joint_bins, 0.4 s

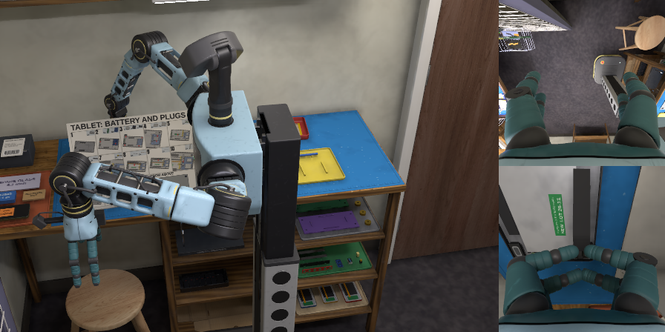R joints -51 132 -23 86 -12 28 47, 368 -562 897, 5 0 -100, -3 100 0, 5, tips 19 -11 108, 19 10 108, -19 5 107, -19 -6 107. L joints 0 120 20 96 123 -103 106, 387 409 1289, 0 0 -100, 0 -100 0, 112, tips 19 66 131, 19 -66 131, -19 -66 131, -19 66 131. Torso joints 789. Base. Camera 207 1409 2227, -13 -80 -59, -99 16 1

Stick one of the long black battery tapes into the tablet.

120 127 134 122 128 128 129 0 128 128 128 128 128 128 128 128 128 128 128 128 128 128 128 128 128 128 128 255 128 128 128 128 128 128 128 128 128 128 128 128 128 128 128 128
